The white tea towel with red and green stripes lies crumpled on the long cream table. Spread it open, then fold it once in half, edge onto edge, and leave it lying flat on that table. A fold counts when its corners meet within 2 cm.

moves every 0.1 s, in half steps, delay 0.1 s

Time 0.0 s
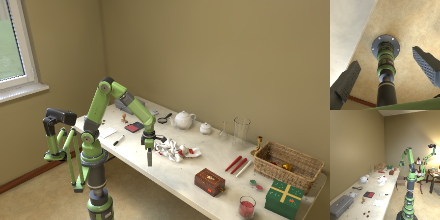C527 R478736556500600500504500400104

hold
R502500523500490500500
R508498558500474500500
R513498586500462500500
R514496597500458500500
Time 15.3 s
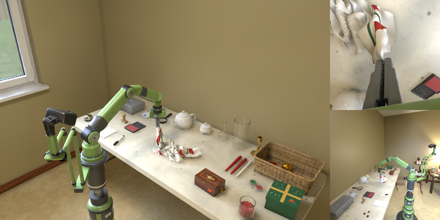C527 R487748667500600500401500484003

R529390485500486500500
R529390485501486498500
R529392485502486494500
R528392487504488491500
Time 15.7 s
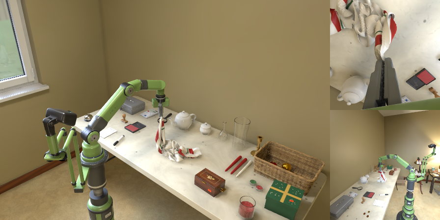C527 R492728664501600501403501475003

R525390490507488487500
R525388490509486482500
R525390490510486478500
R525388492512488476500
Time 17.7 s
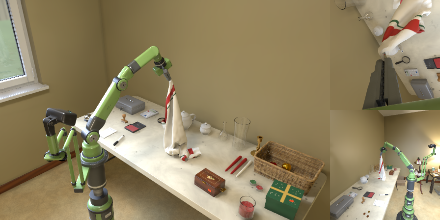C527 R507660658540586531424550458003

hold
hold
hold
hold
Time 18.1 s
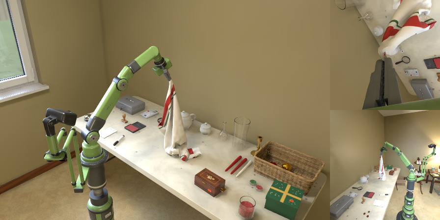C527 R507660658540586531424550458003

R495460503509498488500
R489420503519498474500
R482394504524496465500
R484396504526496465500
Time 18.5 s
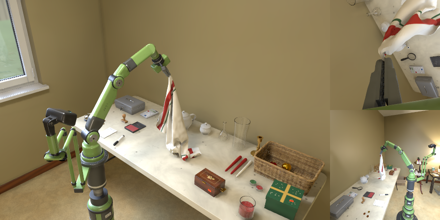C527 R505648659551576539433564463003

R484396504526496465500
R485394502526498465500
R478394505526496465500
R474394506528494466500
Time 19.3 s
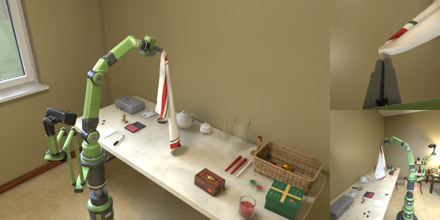C527 R493607661571529564470595490003

R407406509532486481500
R401416507528484487500
R394430503522482495500
R386442499516480502500
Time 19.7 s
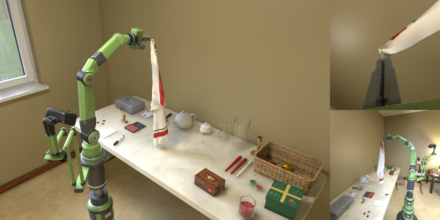C527 R476591662567510574479598505003

R380458493509478513500
R379470489503476519500
R386484487497474526500
R395494489494472531500
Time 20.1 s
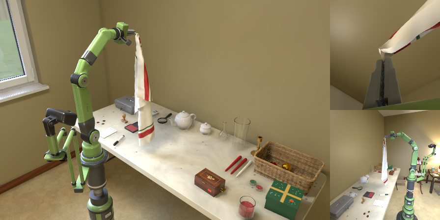C527 R450583660552513584467594506003

R411502493493472533500
R424504499495472534500
R432502501497474534500
R436500500497474534500
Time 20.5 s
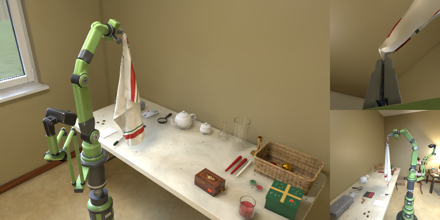C527 R433583659531525592446584495003

R440502501497474534500
R442502501498472532500
R448502503497472534500
R456500503499474535500
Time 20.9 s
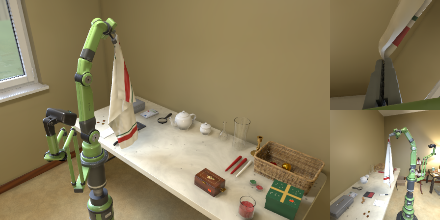C527 R422583659508531595430569483003

R461500506499476535500
R461500506502476533500
R461500506502474533500
R466500505500476533500
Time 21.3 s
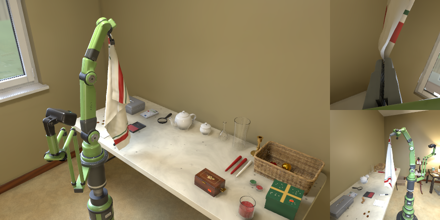C527 R415583660487531594420554472003

R478500505499484520500
R489500501500494508500
R498500499
hold
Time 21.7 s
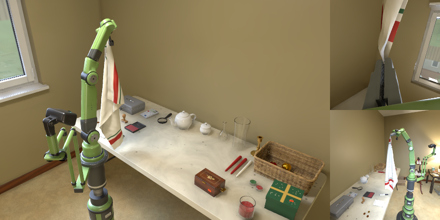C527 R411583660475529592417543464003

hold
R500500500
hold
hold
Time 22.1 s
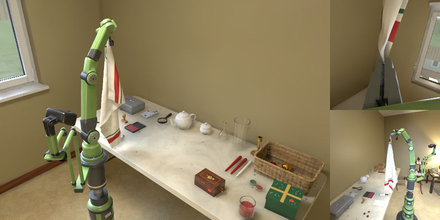C527 R411583660475529593417543464003

hold
hold
hold
hold
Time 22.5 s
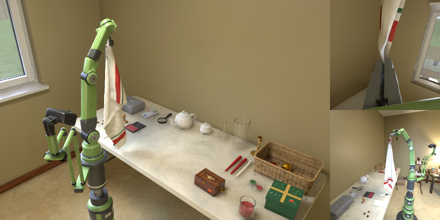C527 R411583660475529593417543464003

hold
hold
hold
hold
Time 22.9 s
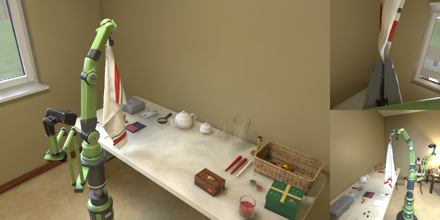C527 R411583660475529593417543464003

hold
hold
hold
hold
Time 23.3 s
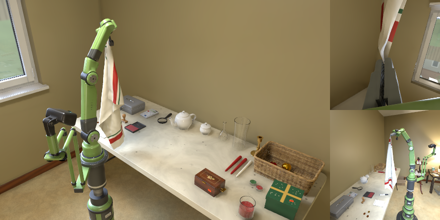C527 R411583660475529593417543464003

hold
hold
hold
hold
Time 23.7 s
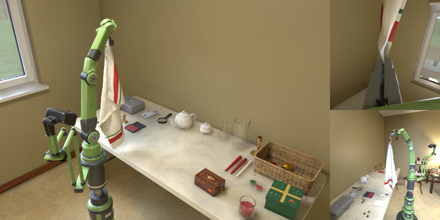C527 R411583660475529593417543464003

hold
hold
hold
hold
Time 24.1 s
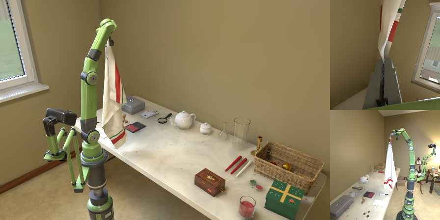C527 R411583660475529593417543464003

hold
hold
hold
hold
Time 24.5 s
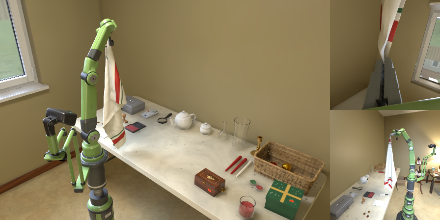C527 R411583660475529593417543464003

hold
hold
hold
hold
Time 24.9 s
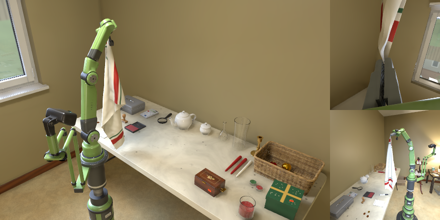C527 R411583660475529593417543464003

hold
hold
hold
hold
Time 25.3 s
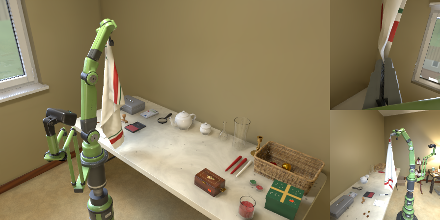C527 R411583660475529593417543464003

hold
hold
hold
R515514500492506490500
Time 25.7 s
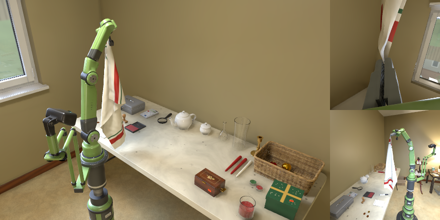C527 R411583660475529593417543464003

R530528497483514477500
R538540496478516472500
R541542494477516471500
R543546493475516471500
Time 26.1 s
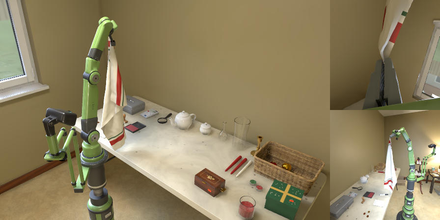C527 R418590660490543590422553466003

R546550491475516471500
R546554489474516473500
R548554490472514474500
R548556490469514475500
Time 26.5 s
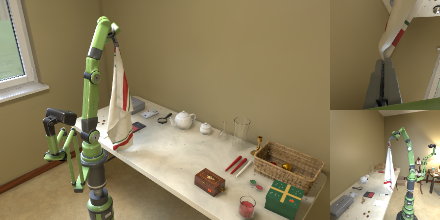C527 R426599658507557582428560464003

R550558490466514479500
R553562487464512480500
R557566488463510484500
R564574486462510488500
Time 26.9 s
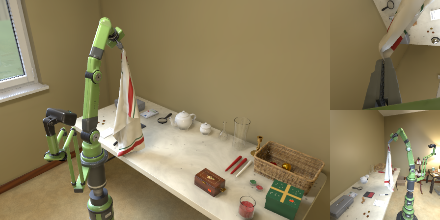C527 R437612656524573564434560455003

R573580482463510492500
R582584480465506499500
R584586480470504505500
R584584479471502509500
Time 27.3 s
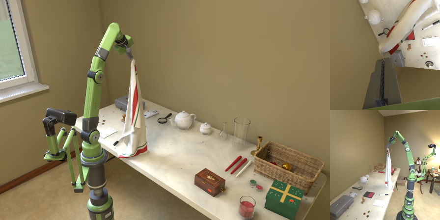C527 R453628653527586544433550445003

R585582477473502509500
R585580475475502510500
R585580475475502510500
R585580475473502509500
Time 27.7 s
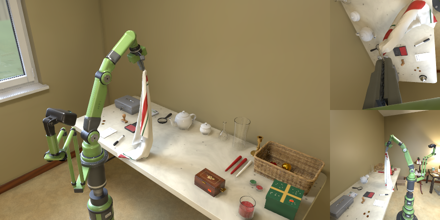C527 R470644648522594527430534438003

R580574478475502508500
R552548485484502506500
hold
R502502499498500499500
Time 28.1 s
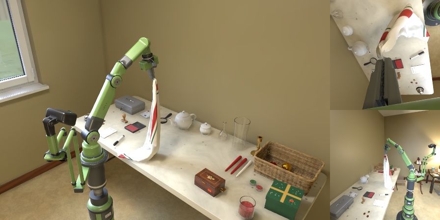C527 R481655645517597516428524435003

hold
hold
hold
R500500500
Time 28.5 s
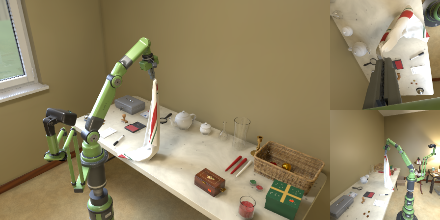C527 R481655645518597515428523435003

hold
hold
hold
hold
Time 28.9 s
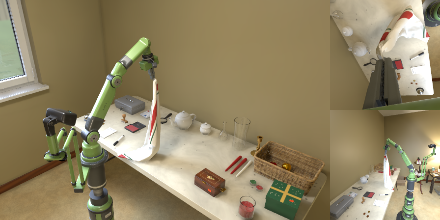C527 R481655645518597515428524435003

hold
hold
hold
hold
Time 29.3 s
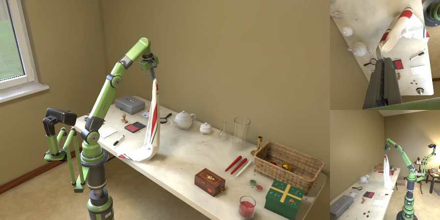C527 R481655645518597515428524435003

hold
hold
hold
hold
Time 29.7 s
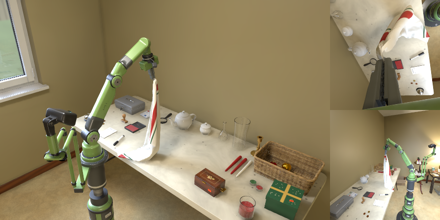C527 R481655645518597515428524435003

hold
hold
hold
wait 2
R489466503507494489500
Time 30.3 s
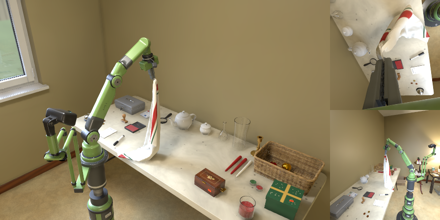C527 R481655645518597515428524435003

R476432506516486477500
R467410506520482470500
R469410508520482470500
R469410508520482470500
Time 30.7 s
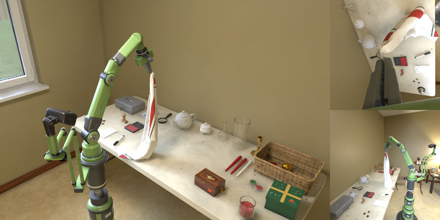C527 R476642646530592527438540432003

R469410508520480470500
R469412508520480472500
R466412510520480472500
R462416511520480470500
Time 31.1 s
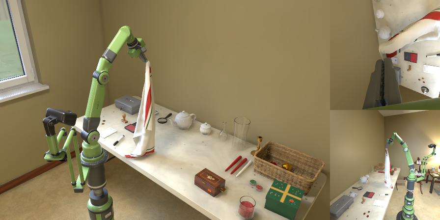C527 R469622648543578546460562432003

R458418512522480471500
R453424513522480473500
R448426515522480473500
R446428515520478472500
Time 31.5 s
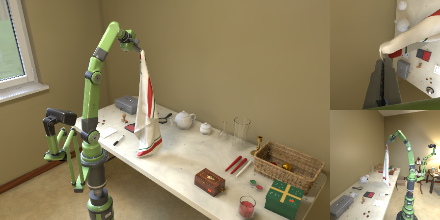C527 R460607650549561562483577438003

R445432514520478472500
R440436515521474476500
R436440516521472483500
R436450516519470490500
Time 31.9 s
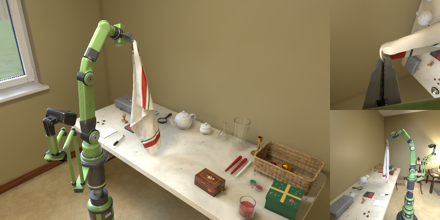C527 R448594653546544578505586449003

R433460518518466496500
R433470518514464504500
R436478516510464511500
R438484515509464515500
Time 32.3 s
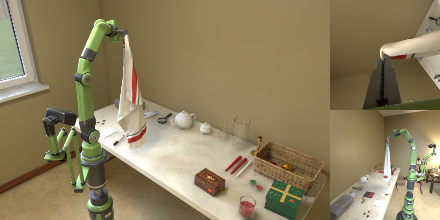C527 R435588656526536590514590459003

R441490513508464517500
R441496512505464520500
R442500510503466521500
R440502509501466521500
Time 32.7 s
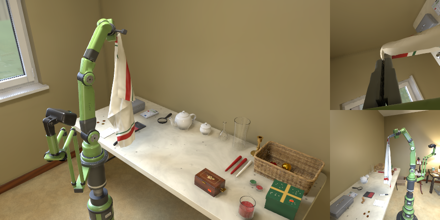C527 R423587659499534594511593466003

R440500507501468519500
R460500504501478513500
R483500502500490506500
hold
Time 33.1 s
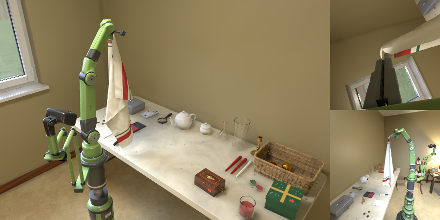C527 R415587660481533592508594468003

hold
hold
hold
hold
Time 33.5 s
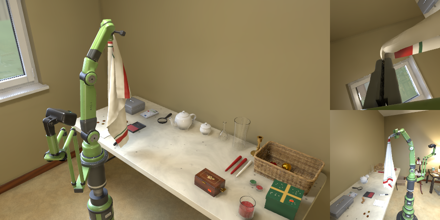C527 R415587660481533592508594468003

hold
hold
hold
hold
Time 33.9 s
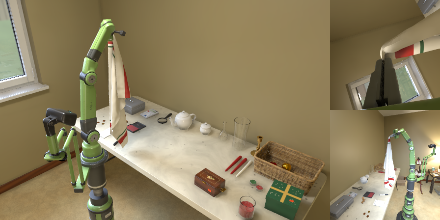C527 R415587660481533592508594468003

hold
hold
hold
R504500499501502498500
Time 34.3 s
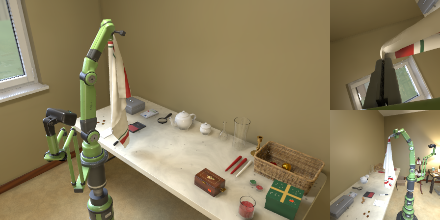C527 R415587660481533592508594468003

R523506500495508488500
R544514497488516476500
R550518497486520467500
R548516492486522465500
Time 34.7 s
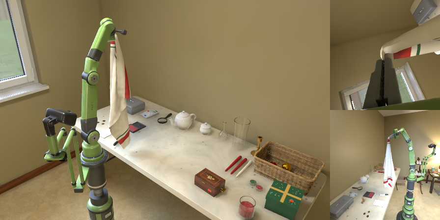C527 R422589659494541591517590461003

R544516491486522465500
R544518491484522467500
R546520489481520468500
R551524488479520470500
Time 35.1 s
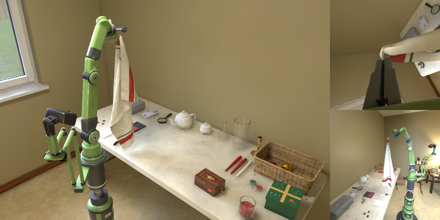C527 R431592657517549586530580448003

R557534486476522475500
R566546484470522480500
R577560481466522489500
R584572480464520497500
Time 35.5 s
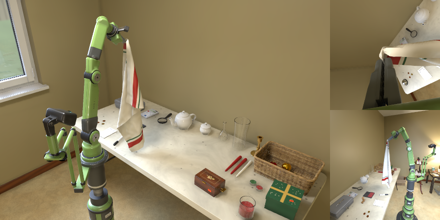C527 R442599655535558574533566432003

R582586480465520507500
R571592481465518516500
R561594481466516520500
R554590485470514521500
